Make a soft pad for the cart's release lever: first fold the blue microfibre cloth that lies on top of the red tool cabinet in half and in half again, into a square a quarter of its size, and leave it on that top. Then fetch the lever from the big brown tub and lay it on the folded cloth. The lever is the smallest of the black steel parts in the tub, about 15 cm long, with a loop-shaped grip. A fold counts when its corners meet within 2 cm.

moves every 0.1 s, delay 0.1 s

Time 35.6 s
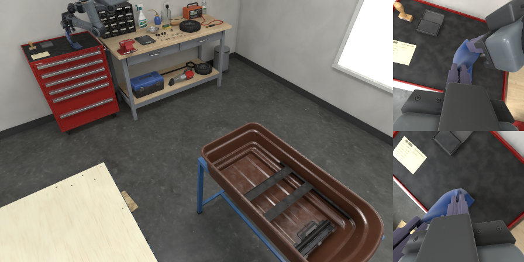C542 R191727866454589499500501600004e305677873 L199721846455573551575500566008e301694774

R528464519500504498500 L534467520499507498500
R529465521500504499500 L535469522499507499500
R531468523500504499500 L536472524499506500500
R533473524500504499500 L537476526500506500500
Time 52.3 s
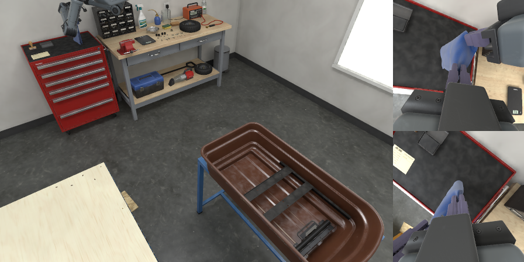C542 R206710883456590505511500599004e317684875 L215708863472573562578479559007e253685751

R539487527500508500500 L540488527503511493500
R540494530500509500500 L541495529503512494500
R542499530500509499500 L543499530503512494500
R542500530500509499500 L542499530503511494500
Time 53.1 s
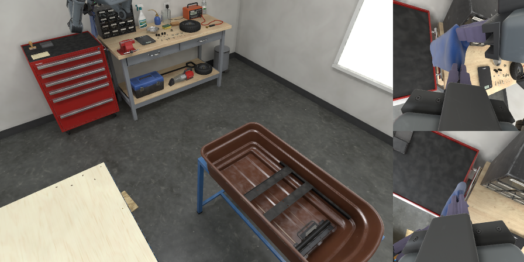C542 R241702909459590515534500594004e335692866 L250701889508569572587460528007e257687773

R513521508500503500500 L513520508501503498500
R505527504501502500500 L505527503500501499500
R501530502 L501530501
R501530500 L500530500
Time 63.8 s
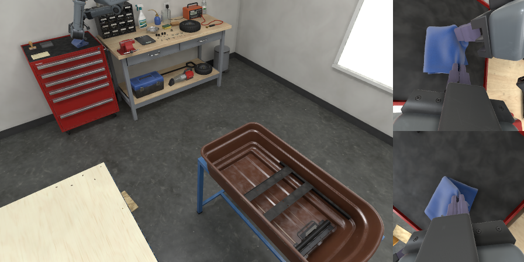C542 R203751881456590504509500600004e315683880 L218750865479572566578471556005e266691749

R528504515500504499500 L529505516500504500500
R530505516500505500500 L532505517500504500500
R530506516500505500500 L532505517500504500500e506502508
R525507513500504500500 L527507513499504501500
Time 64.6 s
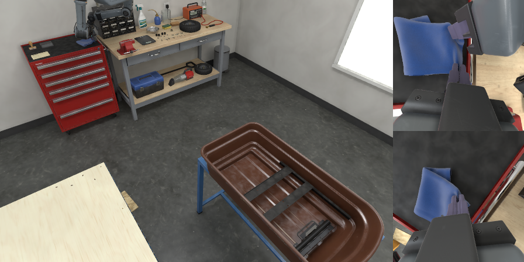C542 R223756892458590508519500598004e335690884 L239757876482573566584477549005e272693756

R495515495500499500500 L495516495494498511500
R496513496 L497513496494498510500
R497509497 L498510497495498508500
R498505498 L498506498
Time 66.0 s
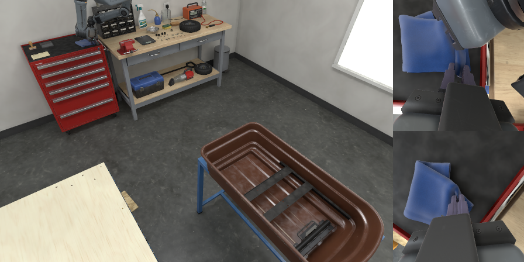C542 R221764889458590507517500599004e331689883 L237765874465575556584500554020e272693760

hold
hold
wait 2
L500499500
hold
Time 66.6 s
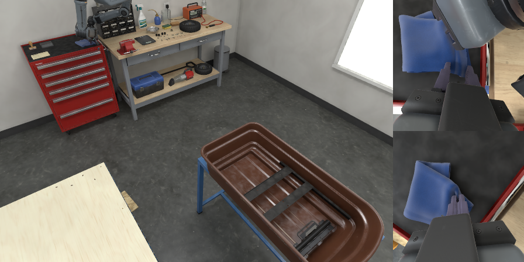C542 R221764889458590507517500599004e331689883 L237765874465575556584500554036e272693760

L500500500
hold
hold
R500500500499500498500 L500500502498501504500
R500500500499499496500 L500500503496502508500
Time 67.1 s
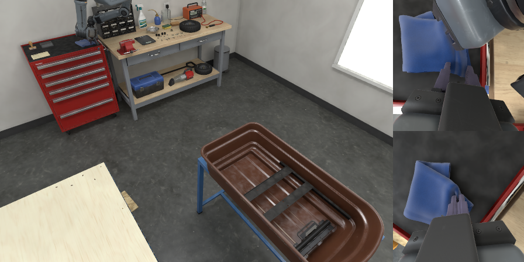C542 R221764889458590507517500599004e331689883 L237765874464575556584501554036e272693760

R499500500499499495500 L500500504495502509500
R499500499499500495500 L500501503495502508500
L500501502497502505500
hold
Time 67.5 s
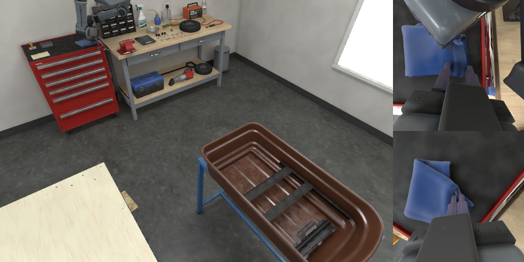C542 R220764889464593506516500599004e327688882 L237765876457574552585515550036e271693764

hold
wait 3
L500501500
L500502500
L500502500
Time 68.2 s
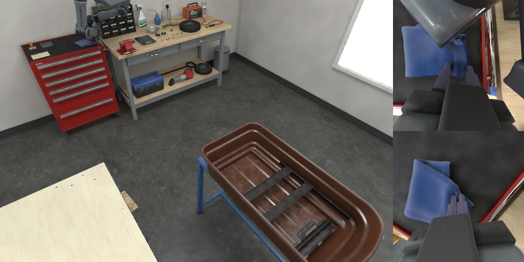C542 R220764889464593506516500599004e327688882 L237765876457574552585515550036e271693764

L500502500
L500502500
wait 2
R498501503
R496501505
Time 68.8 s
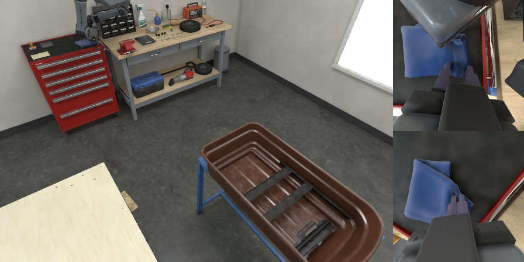C542 R220764889464593506516500599004e327688882 L237766876457574552585515550036e271693764

R495500506 L500502500
R495499505
hold
hold
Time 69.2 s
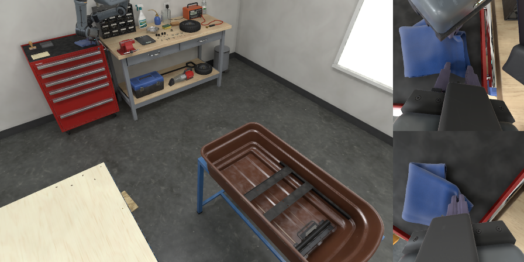C542 R219764891464593506516500599004e324687883 L237766876457574552585515550036e271693764

hold
R500500500500500498500 L501499500500500498500
R500501500500500496500 L501497501500500497500
L499496503500500497500
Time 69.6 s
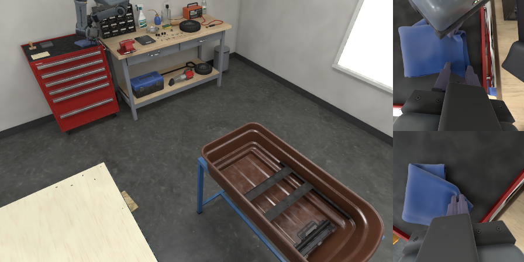C542 R218764891465594506516500599004e323686883 L237765876458574552586514550036e271693764

R500500500499500498500 L498497505501500497500
R500500501 L497499506502500497500
L496500506501500498500
hold
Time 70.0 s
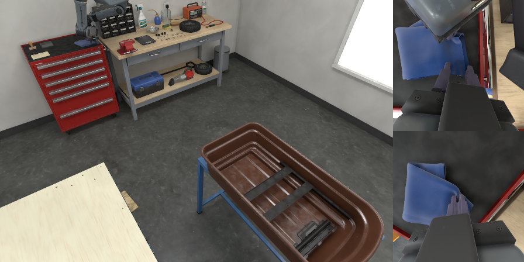C542 R218764891469595505516500599004e321685883 L236764878461575553586509550036e271693765

L500499501500500499500
hold
hold
R500500499500496499500 L500500502500500501500
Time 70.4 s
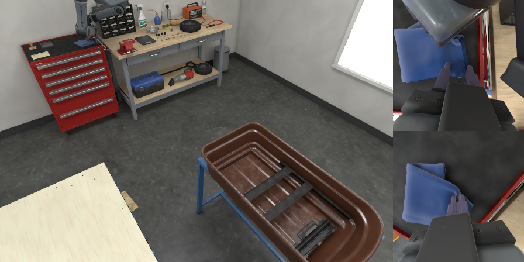C542 R218764891469595505516500599004e321685883 L236764879462576553586508550036e271693765

R500500499500491499500 L499500504500499503500
R499500499500489499500 L498499506499499503500
R500500499500488498500 L497500506499499503500
R499500499500491499500 L497502505499500503500
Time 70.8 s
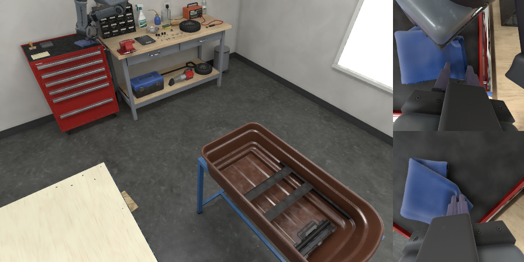C542 R218765891470595502505500600004e320685884 L236764880459575552585511551036e271693767

R500500500 L499504503499500503500
R501500500500499500500
hold
hold
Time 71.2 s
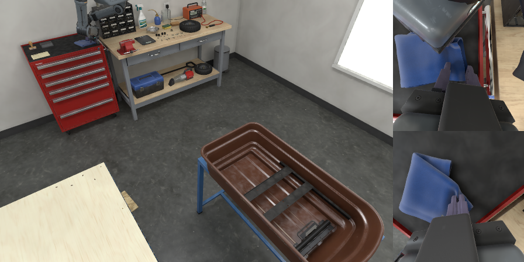C542 R218764891470596499497500600004e319684885 L235765882456574551585515551036e271693770

hold
hold
hold
L500501500
hold
L500501500
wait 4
L500502500
hold
hold
hold
R498500501
R497500502 L500503500
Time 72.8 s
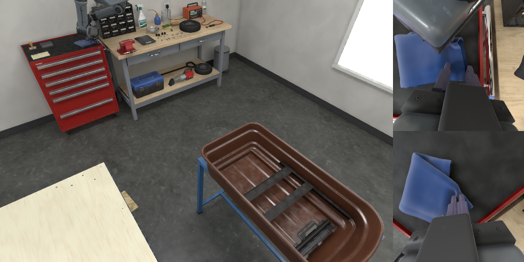C542 R218764891470596499497500600004e319684885 L235765882456574551585515551036e271693770

R496500503
R497500502 L501502499
R498500501
hold
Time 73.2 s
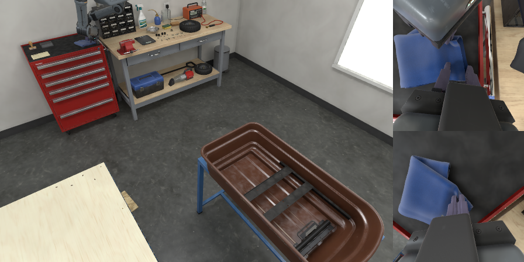C542 R216764892470596499497500600004e317683885 L235765882456574552585515551036e271693770

R500500500
hold
L500502499499500499500
L500504499500500497500
L500504499501501494507
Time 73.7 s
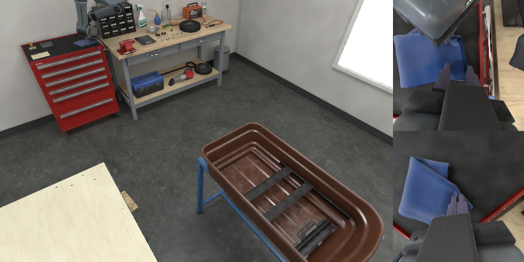C542 R216764892470596499497500600004e317682885 L235765882457574551585514551036e271693770

L499504499501503495500
L499504499500504498500
L498503499500505499500
L499503499500505499500
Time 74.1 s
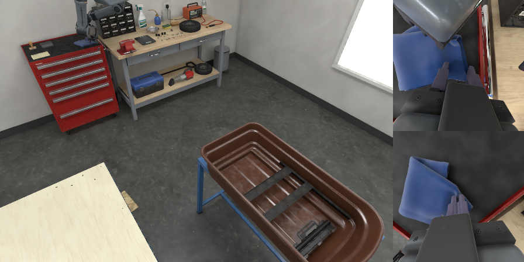C542 R216764892470596499497500600004e317682885 L234765882463575554587508548043e270693769

L499503499
L500504499499501500500
hold
hold
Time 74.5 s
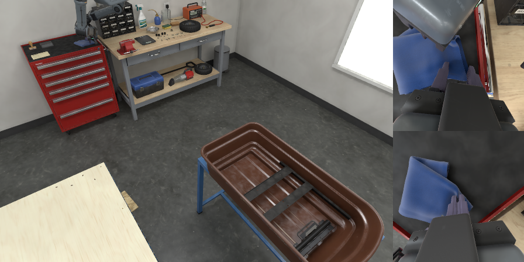C542 R216764892470596499497500600004e317682885 L234766882466575556589507544043e269692768

hold
L499504498499500501490
L498504498
L496504497498500501490
L494505496498500502500
L494505495
L495504495498500502490
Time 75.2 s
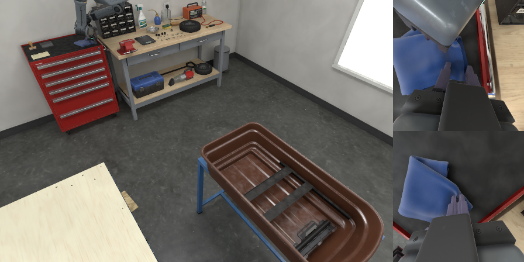C542 R216764892470596499497500600004e317682885 L233766882465575556589509544033e269692768

L495504495498500502490
L495504495498500502490
L495504496498500502490
L497504497499500502490
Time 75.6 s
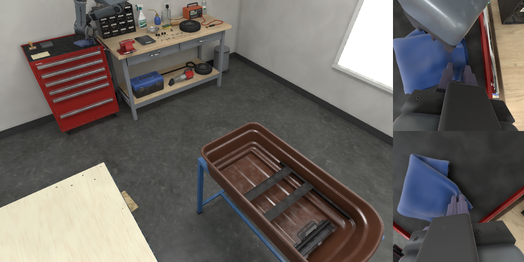C542 R216764892470596499497500600004e317682885 L231766880463575555589512543023e268692767

L498504497499500501490
L498504497499500501490
L498504497499499501490
L499504498499499500491
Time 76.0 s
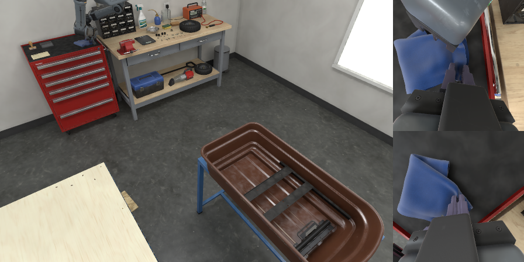C542 R216764892470596499497500600004e317682885 L230766880462574555589513543014e267692767

L500503499499500500493
L500503499499500500493
hold
hold
hold
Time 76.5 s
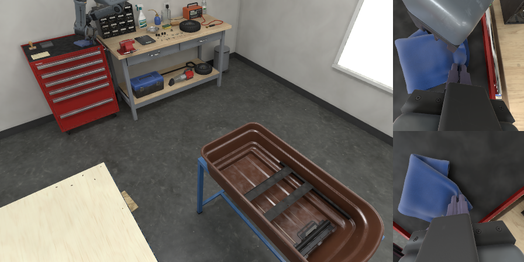C542 R216764892470596499497500600004e317682885 L230766880462574555589513544007e268692767

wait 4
Re499498505
Re497495513
Re495492517
Re493490517
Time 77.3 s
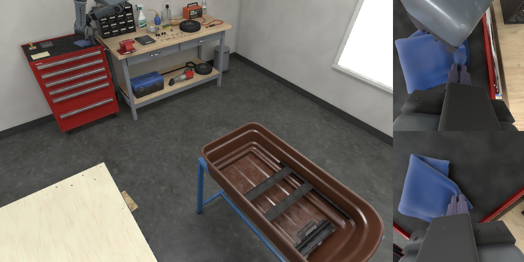C542 R216765892470596500497499600004e316681888 L230766880462574555589513544007e268692767

Re492489516
Re492489515
Re491488515
Re490487514
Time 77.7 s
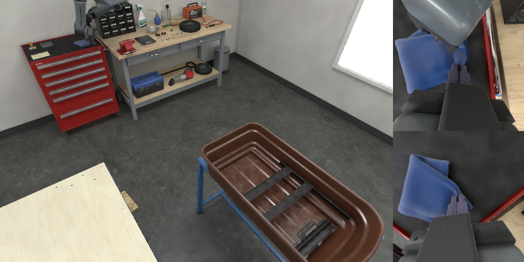C542 R216764892470595500497499600004e313677895 L230766880462574555589513544007e268692767

Re490487512
Re490486511
Re489486510
Re489486509
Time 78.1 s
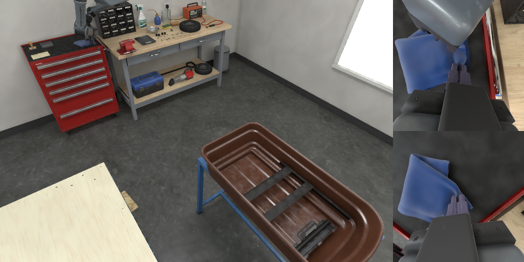C542 R216764892470595500497499600004e309671900 L230766880462574555589513544007e268692767

Re489486507
Re489486506
Re489486506
Re489486505
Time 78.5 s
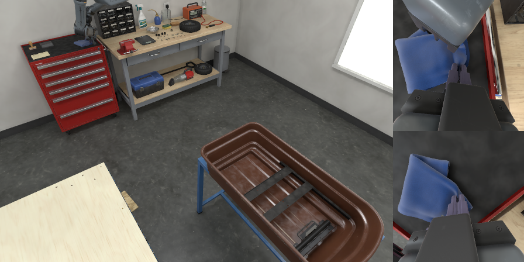C542 R216765892470596500497500600004e304665904 L230766880462574555589513544007e268692767

R500497500 L500500499
R500492499500500500500e497493506 L500495498499500499500
R500486499500502500500 L499486498500499498500
R498476499500502500500 L497474499501498497500
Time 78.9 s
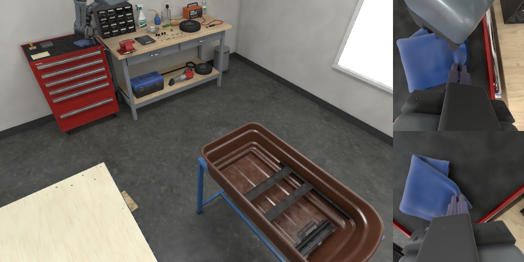C542 R216762892470595500498499600004e301660906 L230764879462575554589513544007e267692766

R499468498500502499500 L496465498502497496500
R498461497 L496458497502498496500
R497457496500499500500 L495454495502498496500
R497454496e498482514 L494451495502498496500
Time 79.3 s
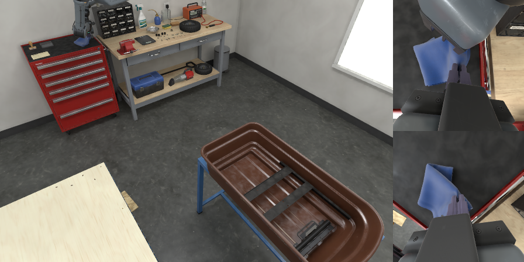C542 R216747891471596501501499600004e303656913 L228747878465576555588507547007e267692761

R498453496e497480513 L497451495502499496500
R501453498e497481512 L498450497502500496500
R505453499e499479514 L502451499502500496500
R508454501e501479515 L506450502502501496500
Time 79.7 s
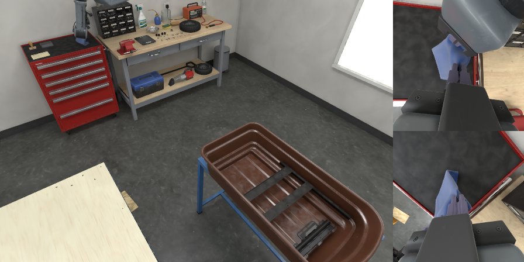C542 R216726890470595501500499600004e303648919 L227725876468576557587500549007e269692758

R514458506499501499500e505478517 L512455505502503497500
R521465511499503499500e511475522 L519463510501505497500
R528475517500505500500e518471527 L526474517501506496500
R535485524500507500500e526470530 L534484524501508497500
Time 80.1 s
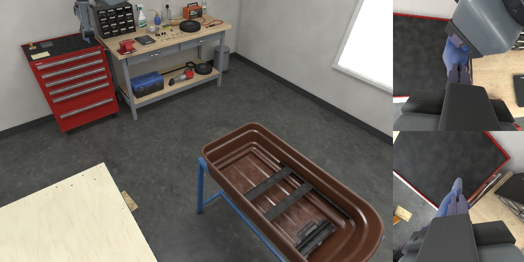C542 R223708893470595501503500600004e305638928 L234707879475576560590495544007e280695767

R538493527500507499500e530473528 L538492526501510497500
R536498525499507499500e530482522 L536497525501510498500
R532502522499507499500 L531502522501508498500
R525507518500506500500 L525507518500506499500
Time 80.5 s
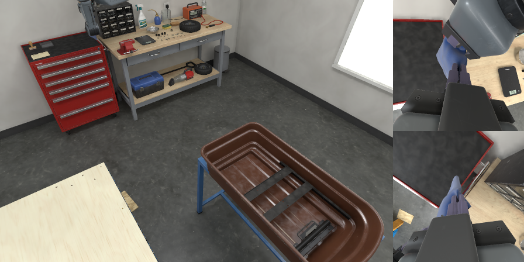C542 R239706905471596504514500599004e318627940 L249704890487575564595491531007e287694778

R518514513500505500500 L520513513500505500500
R511522508500503500500 L512521507500503500500
R505527504500502500500 L505527503
R502529501 L501529501
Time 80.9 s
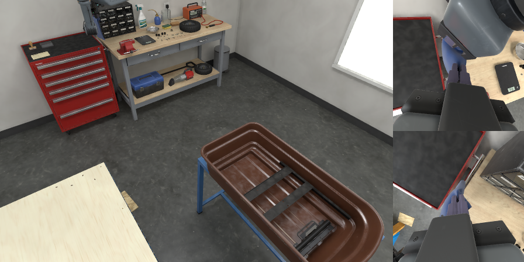C542 R246713910471596506520500598004e326630943 L256711895491576565596490525007e283694778

R500525500 L500526500
R500519500 L500519499
R500511501 L500510499
R500504500 L500504500
